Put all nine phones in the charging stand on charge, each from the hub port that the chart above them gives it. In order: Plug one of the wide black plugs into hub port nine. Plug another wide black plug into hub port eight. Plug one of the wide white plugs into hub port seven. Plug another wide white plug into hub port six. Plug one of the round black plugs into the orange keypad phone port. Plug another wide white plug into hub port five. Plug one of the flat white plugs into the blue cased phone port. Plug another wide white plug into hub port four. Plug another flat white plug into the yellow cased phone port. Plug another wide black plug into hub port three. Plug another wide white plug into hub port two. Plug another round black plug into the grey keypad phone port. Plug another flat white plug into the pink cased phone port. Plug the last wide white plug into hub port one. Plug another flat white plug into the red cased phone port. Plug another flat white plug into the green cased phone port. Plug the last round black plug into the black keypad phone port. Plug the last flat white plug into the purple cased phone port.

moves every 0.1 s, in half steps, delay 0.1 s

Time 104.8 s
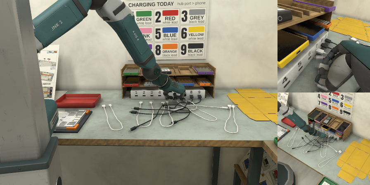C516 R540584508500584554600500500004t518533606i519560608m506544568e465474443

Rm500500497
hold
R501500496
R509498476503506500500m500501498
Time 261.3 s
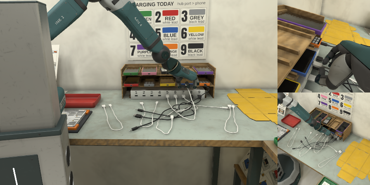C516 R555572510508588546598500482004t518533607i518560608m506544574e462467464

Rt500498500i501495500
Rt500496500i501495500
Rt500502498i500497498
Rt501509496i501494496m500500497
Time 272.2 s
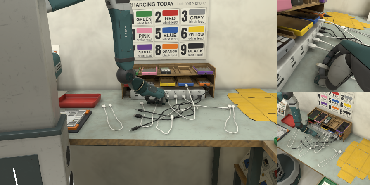C516 R519588505510584553598500482007t518532606i518562607m507544574e475459474

Ri500496500
Rt499498500i500496500
Rt499496500i500496500
Rt500505497i501495497m500500499
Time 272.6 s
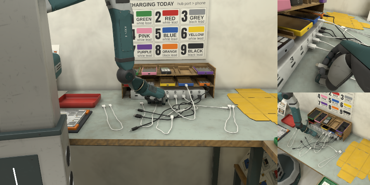C516 R519588505510584553598500482004t518533606i518558608m507544574e475459474

Rt501514494i502489493m500500497
Rt502520489i503485489
Rt502515493i503487492m500500497
R500496500t501512495i502489494m500500497
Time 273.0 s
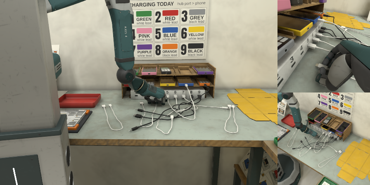C516 R519588505510584553598500482002t518534606i519557607m507544572e475459474

R500482500t501508496i502491495m500500497e500482500
R500466500m500500497e500466500
R500454500i502491495m500500497e500456500
R500452500e499452499
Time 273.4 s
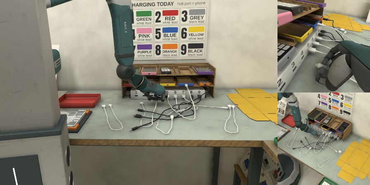C516 R519583505510584553598500482001t518535606i520557608m507544568e474455474

R500456500t500508496m500500497e500456500
R500470500e503470503
R500486500m500500497
hold
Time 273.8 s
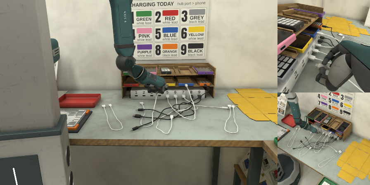C516 R519575505510584553598500482001t518534606i519557608m507544565e475446474

hold
hold
hold
R474500498500498500500
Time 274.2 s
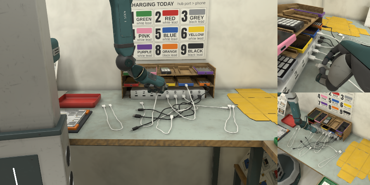C516 R519575505510584553598500482001t518534606i519557608m507544563e475445474

R447502495500496500500
R430502492500494500500
R423504491500494500500
R419504487500494500500t501509495i501490494m500501499
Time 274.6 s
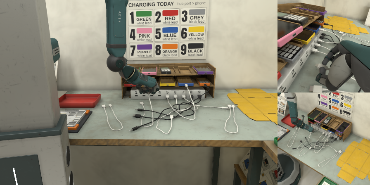C516 R508575504508584554599500485001t518534606i519557608m507544563e474445476

R420506483500494500500t502511494i502489493
R422506481t502513493i503487492
R424506478501496501500t502515491i503485490
R429506477500496500500t502517490i502484488
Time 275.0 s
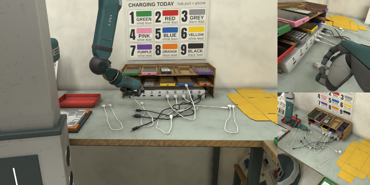C516 R491576500506584554599500489002t518534606i519557608m507545562e473447479

R430506475500496500500t502519488i504482487
R438504478t501515491i503485490
R451504482500498500500
R473504491t501515492
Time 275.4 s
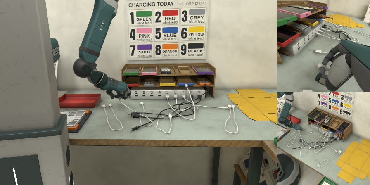C516 R477577494505584554600500492002t518534606i519557608m507545562e474452482

R491502497t501510494i501489493m500500499
Rt501508496i501491495
hold
Rm500500501
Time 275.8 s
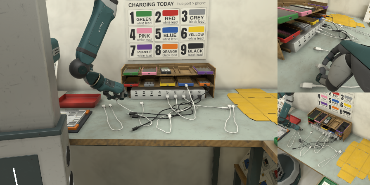C516 R475578494504584554600500492002t518534606i519557608m507545562e474455483

hold
R500500500500500500500
hold
hold
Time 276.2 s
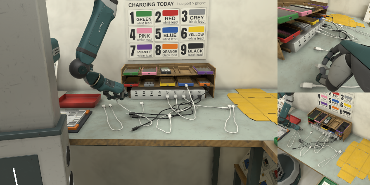C516 R475578494504584554600500492002t518534606i519557608m507545563e474455483

hold
hold
R500502500
Re503504503
Re506504505
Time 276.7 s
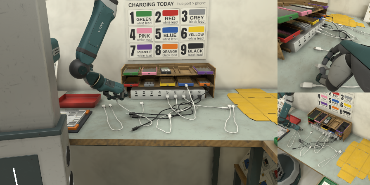C516 R475578494504584554600500492002t518534606i519557608m507545563e474455483

Re509504505
Re509506505
Re509506505
Re507506504
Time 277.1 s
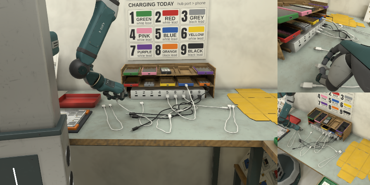C516 R475578494504584554600500492002t518534606i519557608m507545563e476456484

Re507504504
Re506504503
Re504502504
R500500500e503502503
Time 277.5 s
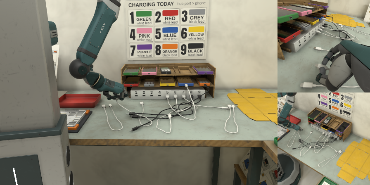C516 R475578494504584554600500492002t518534606i519557608m507545563e477457485

R500498500e503500503
Re501500501
Re503500500
hold
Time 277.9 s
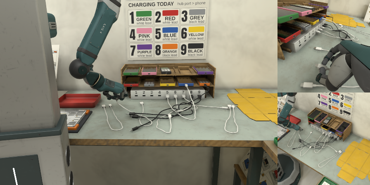C516 R475578494504584554600500492002t518534606i519557608m507545563e478457485

hold
hold
hold
hold
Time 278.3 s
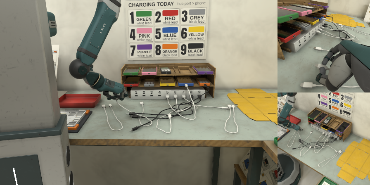C516 R475578494504584554600500492002t518534606i519557608m507545563e478457485

R488494486497500500500
R477490472494500500500
R471488464493500502500
R471490464492500500500
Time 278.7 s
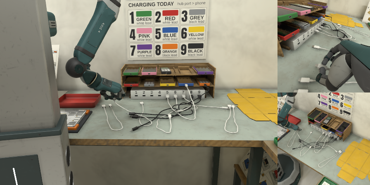C516 R471577490504585552600500492002t518534606i519557608m507545563e478457484

R472492463490498502500
R473494461489498500500
R475496460489498500500
R475500460487498502500
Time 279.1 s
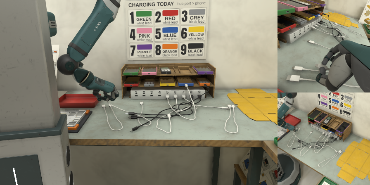C516 R465575481503589545600500493002t518534606i519557608m507545563e480458481

R478504460486498500500
R480506460486498500500
R480506462484498502500
R485504467486496500500t502508496i501491494
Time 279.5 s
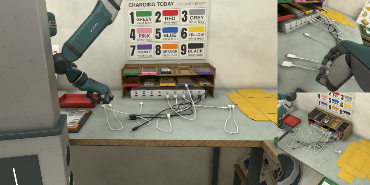C516 R461576473502593537600500495002t518534606i519557608m507545563e483461475

R491502480492498500500
hold
hold
hold
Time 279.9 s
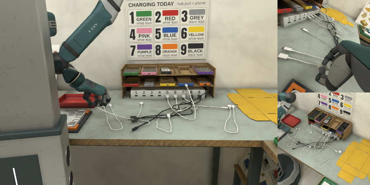C516 R458577469501595531600500496002t518534606i519557608m507545563e485462471

R501500499
hold
hold
hold
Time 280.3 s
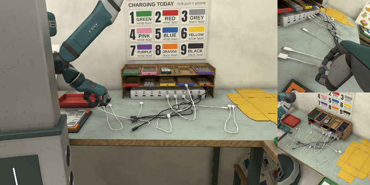C516 R459577469501595531600500496002t519534606i519557608m507545563e485462470

hold
hold
R497496480494502500500
R493494461489504500500
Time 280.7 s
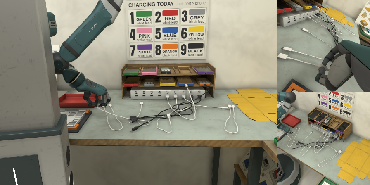C516 R459577468501595531600500496002t519534606i519557608m507545563e485462470

R491494451486504500500
R490496449484504502500
R494502451483502501500
R500512453480498501500
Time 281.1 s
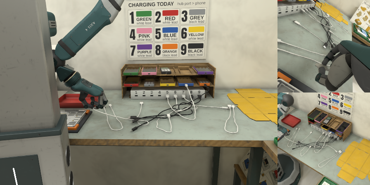C516 R456576458501598520600500493002t519534606i519557608m507545563e488462459

R506524464480494501500t501509496
R509534476483490501500t501511495i502489493
R510536493489490500500
R509534505497492500500t501508496i502492494
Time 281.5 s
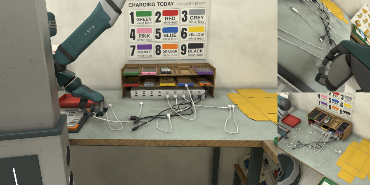C516 R458582450500600508600500498002t519534606i519557608m507545563e490464449

R507530510500494500500
R506524508500496500500i501492495
R503514506t500508496
hold
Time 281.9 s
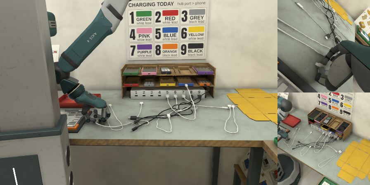C516 R459588452500600507600500503002t519534606i519557607m507545563e489469451

Rt500510495i502490494
Rt501513494i503488493
Rt500510495i502490494
Rt500504498i501497498
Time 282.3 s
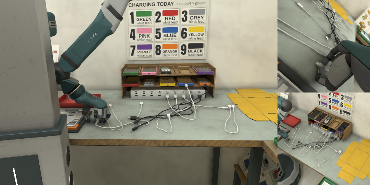C516 R459588452500600507600500503002t519534606i519557607m507545563e489469451

Rt500499500i500501500
Rt500496501i499503500
Rt500494502i499505500
Rt499494500i499508500m500499505
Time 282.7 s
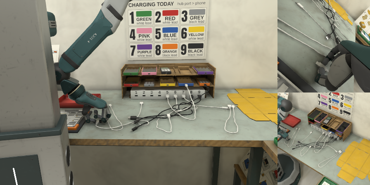C516 R459588452500600507600500503005t519532607i518559607m507545563e489469451

Rt499498499i499506500m500498507
Rt499500499m500499508
Rm499500506
R500490497m499500505
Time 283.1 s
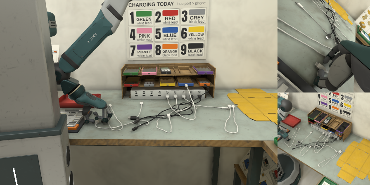C516 R459588452500600507600500503011t518528606i517565607m507543570e489469451

R498478493500502500500
R498472490500504500500m500500502
R503470491500506500500i500499500
R523462502508512500500
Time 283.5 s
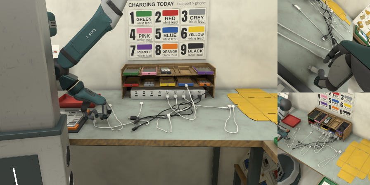C516 R459583451500600507600500500011t518528606i517566607m506543574e489466449

R544458514517518499500
R562456522518520498500
R571458523518520498500
R579464524518518498500
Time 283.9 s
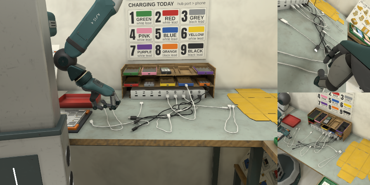C516 R470574454502598518599500487011t518528606i517565607m506543574e489452450

R583470526517516497500
R587476527515514495500
R590480527514512497500
R591480528514512497500
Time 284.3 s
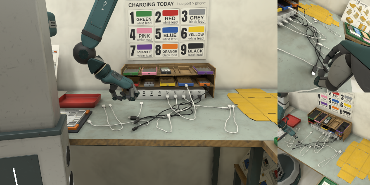C516 R488568460508595530597500476011t518528606i517565607m506543574e486437452

R593478527515512495500
R594478528515512495500
R596480527515512495500
R598480527513510495500
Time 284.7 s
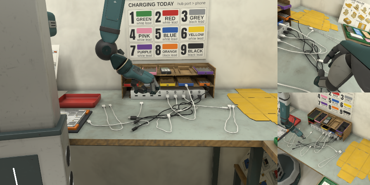C516 R509563467513591539594500467011t518528606i517565607m506543574e483430454

R603482525511510494500
R604484524511510494500
R604488521510508495500
R605490519507506496500
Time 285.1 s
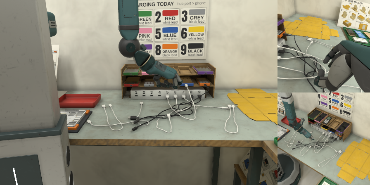C516 R532560472520587546592500460011t518528606i517565607m506543574e483428455

R607490518507506496500
R608492516506506497500
R608496516506504497500
R609498515503504497500
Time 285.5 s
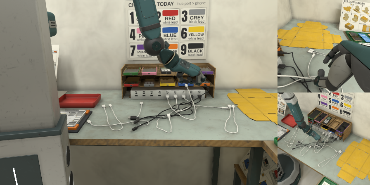C516 R555558477523584549590501456011t518528606i517565607m506543574e484432455

R611500514503504497500
R605500511
R596500508501502499500
R577500506501502499500
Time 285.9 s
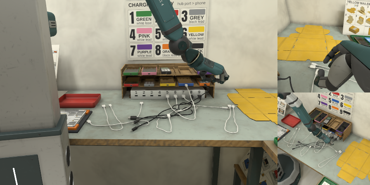C516 R576558480525583550589501455011t518528606i517565607m506543574e487443456

R555500503
R530500501
hold
hold
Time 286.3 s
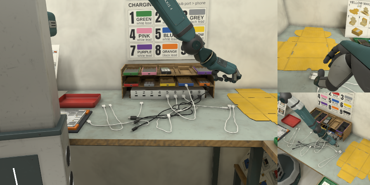C516 R589558482526582551589501454011t518528606i517565607m506543574e489452455

R500500497501500499500
hold
R499502499
R499510499e500508500
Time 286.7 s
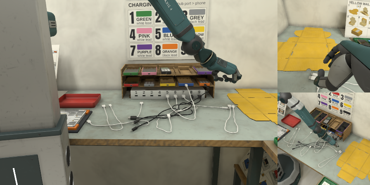C516 R589558481526582551589500454011t518528606i517565607m506543574e489452455

R500524500500500500500e500524500
R500540500e500540500
R500550500e500550500
R500550500e500550500
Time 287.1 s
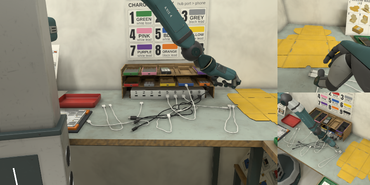C516 R588565481526582551589500454011t518528606i517565607m506543574e489457455

R500546500e500548500
R500544500e500544500
R500540500e500540500
R500534500e499534501
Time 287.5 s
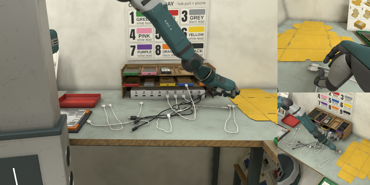C516 R589575481526582551589500454011t518528606i517565607m506543574e489468455

R499524499e500526500
hold
R500500500
hold
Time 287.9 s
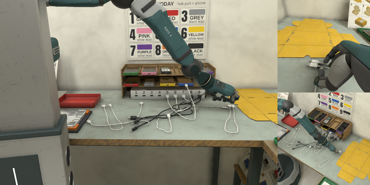C516 R589579481526582551589500454011t518528606i517565607m506543574e489473455

hold
hold
R514510511
R530520523501498499500
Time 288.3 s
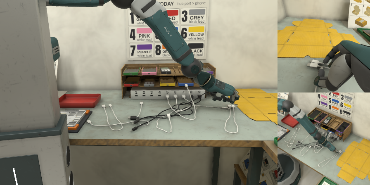C516 R589579481526582551589500454011t518528606i517565607m506543574e489473455

R536528529
R533530526500496500500
R516528515
R500522506
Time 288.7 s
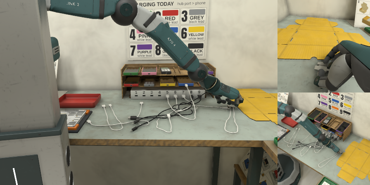C516 R596585487525582551590500456011t518528606i517565607m506543574e488487457

R490512505
R483510506500498500500i500500501
R480510509
R480510509
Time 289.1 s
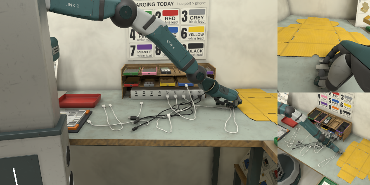C516 R594586488526582552590499457011t518528606i518565607m506543574e488489458

R483514509
R490514507i499500501
R492514506
hold
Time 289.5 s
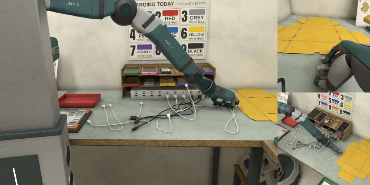C516 R592587489526581552590499457011t518529606i518565607m506543574e488487458

R493514504500500503500
hold
R494510503i499500502
R492498500
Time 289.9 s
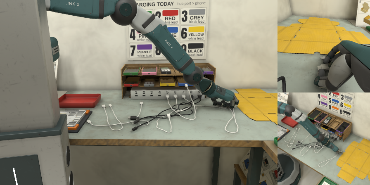C516 R592587489526581552590498457011t518529606i518565607m506543574e488487458

R487484493
R482474481501502501500
R477468472500504500500i500499499
R474472470500504500500
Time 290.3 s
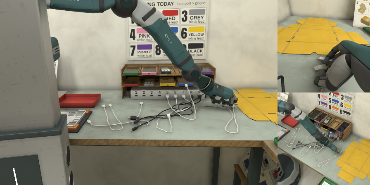C516 R589583486526582552590499456011t518529606i517565609m506543574e488480458

R477476472500504500500
R485486483i500500499
hold
hold
